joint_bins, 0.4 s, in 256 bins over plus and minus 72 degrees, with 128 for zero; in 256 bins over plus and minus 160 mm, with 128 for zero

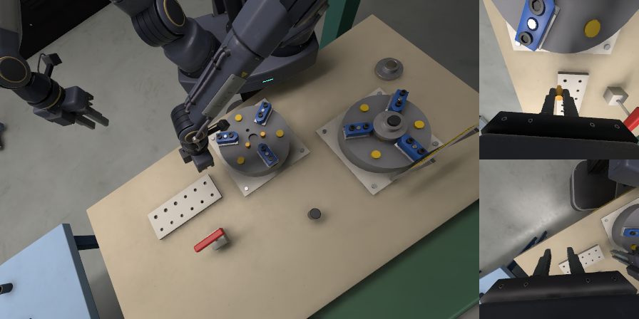R joints 12 -3 -18 111 -20 63 -22, 300 -419 292, 0 1 -100, 1 100 1, 32. L joints -31 64 19 87 -44 38 8, 415 -191 129, 10 -24 -97, 93 38 0, 15. Torso joints 590. Base. Camera 638 22 763, -31 -14 -94, 13 97 -19

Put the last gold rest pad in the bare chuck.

128 128 128 128 128 128 128 73 143 105 137 161 127 123 110 0 128 128 128 128
